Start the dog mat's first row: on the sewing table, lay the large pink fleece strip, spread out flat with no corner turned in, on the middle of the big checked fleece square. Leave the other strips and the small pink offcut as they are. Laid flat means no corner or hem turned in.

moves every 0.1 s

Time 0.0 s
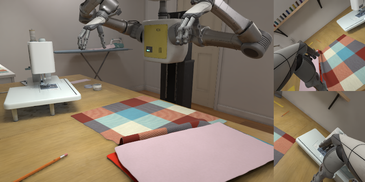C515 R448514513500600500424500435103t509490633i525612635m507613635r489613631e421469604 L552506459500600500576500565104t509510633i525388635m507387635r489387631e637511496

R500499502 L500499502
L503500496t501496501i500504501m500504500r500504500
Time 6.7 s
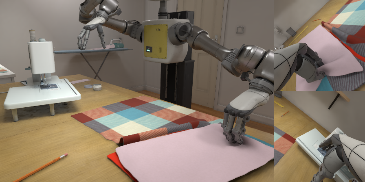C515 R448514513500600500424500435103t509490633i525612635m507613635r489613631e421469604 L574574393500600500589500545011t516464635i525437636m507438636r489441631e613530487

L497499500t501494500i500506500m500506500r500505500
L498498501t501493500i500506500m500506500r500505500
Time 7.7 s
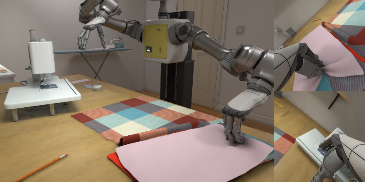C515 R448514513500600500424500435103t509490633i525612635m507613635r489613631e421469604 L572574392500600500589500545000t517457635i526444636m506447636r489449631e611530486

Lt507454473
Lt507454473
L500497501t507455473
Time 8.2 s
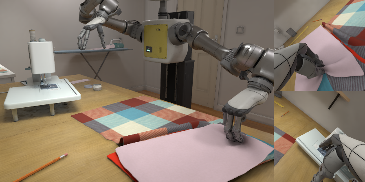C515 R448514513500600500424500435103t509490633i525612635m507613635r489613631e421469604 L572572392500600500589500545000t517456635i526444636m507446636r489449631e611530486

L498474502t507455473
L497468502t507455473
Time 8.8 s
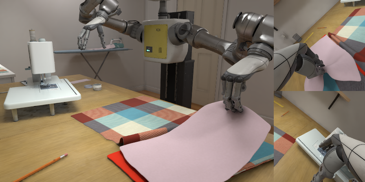C515 R448514513500600500424500435103t509490633i525612635m507613635r489613631e421469604 L568547392500600500589501546000t517456635i526444636m507446636r489449632e612520483

L486445503499498501500t507455473
L484445503t507455473
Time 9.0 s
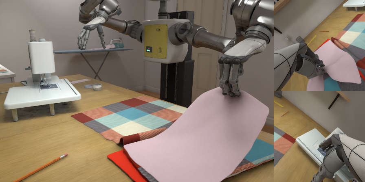C515 R448514513500600500424500435103t509490633i525612635m507613635r489613631e421469604 L565535392499600499588501547000t517456635i526444636m507446636r489449632e611516482

L482446503500498501500t507455473
L479447504500498501500t507455473
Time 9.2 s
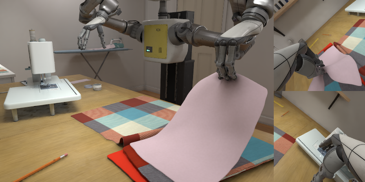C515 R448514513500600500424500435103t509490633i525612635m507613635r489613631e421469604 L561524392499600499588502548000t517456635i526444636m507446636r489449632e608510480

L476449505500498501500t507455473
L474450505499498501500t507455473
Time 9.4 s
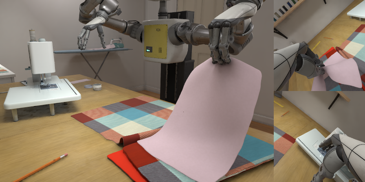C515 R448514513500600500424500435103t509490633i525612635m507613635r489613631e421469604 L556514393498600499587502549000t517456635i526444636m507446636r489449632e604505478

L471452506499498501500t507455473
L467454508499498501500t507455473
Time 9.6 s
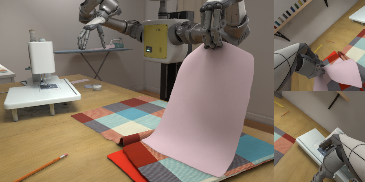C515 R448514513500600500424500435103t509490633i525612635m507613635r489613631e421469604 L549504394498600498586503551000t517456635i526444636m507446636r489449632e599500476

L463458509t507455473
L460461510499498501500t507455473
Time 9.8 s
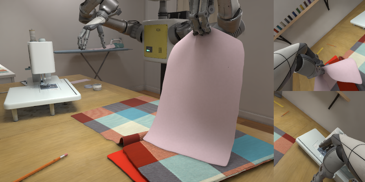C515 R448514513500600500424500435103t509490633i525612635m507613635r489613631e421469604 L541495395497600498586503552000t517456635i526444636m507446636r489449632e593495474

L456466511t507455473
L453472512499498501500t507455473
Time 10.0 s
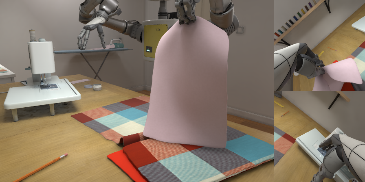C515 R448514513500600500424500435103t509490633i525612635m507613635r489613631e421469604 L531489397497600498585504553000t517456635i526444636m507446636r489449632e586491473

L451477512499498501500t507455473
L450482514499498501500t507455473
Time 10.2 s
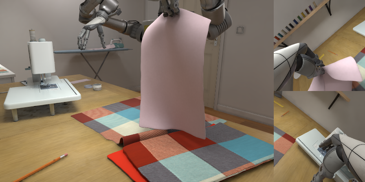C515 R448514513500600500424500435103t509490633i525612635m507613635r489613631e421469604 L521484399496600497584504554000t517456635i526444636m507446636r489449632e579489473

L448487515499498502500t507455473
L447491515t507455473
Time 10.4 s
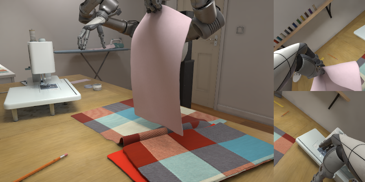C515 R448514513500600500424500435103t509490633i525612635m507613635r489613631e421469604 L509482402495600497583506556000t517456635i526444636m507446636r489449632e572488473

L446495515499498501500t507455473
L446498515499498501500t507455473
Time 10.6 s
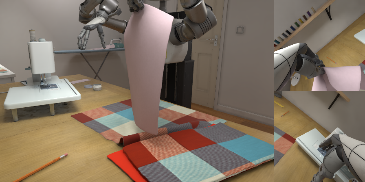C515 R448514513500600500424500435103t509490633i525612635m507613635r489613631e421469604 L498482405495600496582506557000t517456635i526444636m507446636r489449632e565487473

L447501516t507455473
L448503516499499501500t507455474
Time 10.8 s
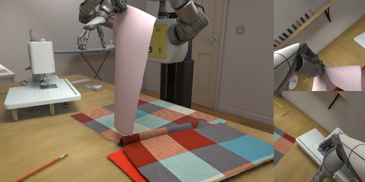C515 R448514513500600500424500435103t509490633i525612635m507613635r489613631e421469604 L486482408495600496582506557000t517456635i526444636m507446636r489449632e557487474

L451504515t507455474
L455505513t507455473
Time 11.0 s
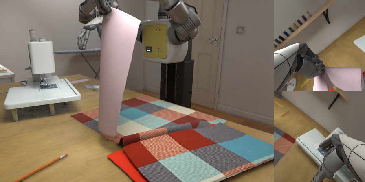C515 R448514513500600500424500435103t509490633i525612635m507613635r489613631e421469604 L476483410495600496581507558000t517456635i526444636m507446636r489449632e550487475

L461504512t507455473
L468504511t507455473
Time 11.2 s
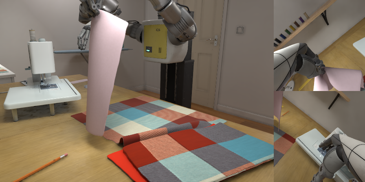C515 R448514513500600500424500435103t509490633i525612635m507613635r489613631e421469604 L468485412495600496581507558000t517456635i526444636m507446636r489449632e544486477

L476503508t507455473
L482502507t507455474
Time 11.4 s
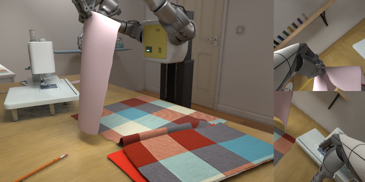C515 R448514513500600500424500435103t509490633i525612635m507613635r489613631e421469604 L463486414495600496581507558000t517456635i526444636m507446636r489449632e540486479

L490500505t507455474
L497499503t507455474
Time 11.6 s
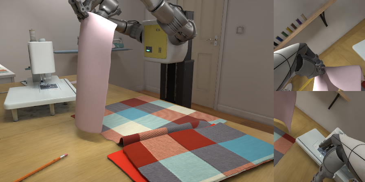C515 R448514513500600500424500435103t509490633i525612635m507613635r489613631e421469604 L461486414494600496581507558000t517456635i526444636m507446636r489449632e538486479

Lt507455473
Lt507455473
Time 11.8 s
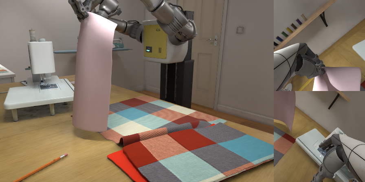C515 R448514513500600500424500435103t509490633i525612635m507613635r489613631e421469604 L461486414494600496581507558000t517456635i526444636m507446636r489449632e538486479

Lt507455474
Lt507455474
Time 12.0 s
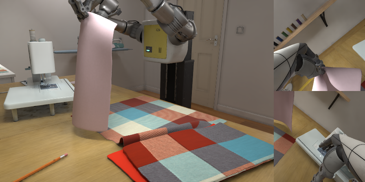C515 R448514513500600500424500435103t509490633i525612635m507613635r489613631e421469604 L461486414494600496581507558000t517456635i526444636m507446636r489449632e538486479

Lt507455474
L501499503t507455473
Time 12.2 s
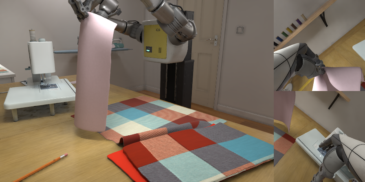C515 R448514513500600500424500435103t509490633i525612635m507613635r489613631e421469604 L461486414494600496581507558000t517456635i526444636m507446636r489449632e538486479

Lt507455473
Lt507455474
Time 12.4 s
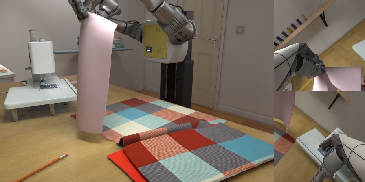C515 R448514513500600500424500435103t509490633i525612635m507613635r489613631e421469604 L461486414494600496581507558000t517456635i526444636m507446636r489449632e538486479

Lt507455474
Lt507455474
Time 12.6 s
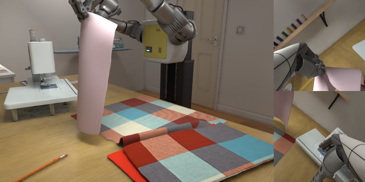C515 R448514513500600500424500435103t509490633i525612635m507613635r489613631e421469604 L461486414494600496581507558000t517456635i526444636m507446636r489449632e538486479

Lt507455473
Lt507455473
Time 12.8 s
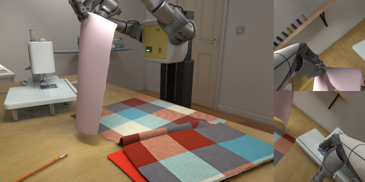C515 R448514513500600500424500435103t509490633i525612635m507613635r489613631e421469604 L461486414494600496581507558000t517456635i526444636m507446636r489449632e538486479

Lt507455474
Lt507455474
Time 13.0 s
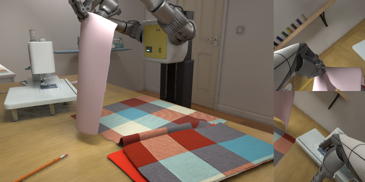C515 R448514513500600500424500435103t509490633i525612635m507613635r489613631e421469604 L461486414494600496581507558000t517456635i526444636m507446636r489449632e538486479

Lt507455474
Lt507455473
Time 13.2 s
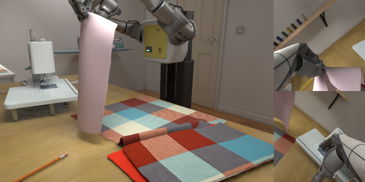C515 R448514513500600500424500435103t509490633i525612635m507613635r489613631e421469604 L461486414494600496581507558000t517456635i526444636m507446636r489449632e538486479

Lt507455473
Lt507455473
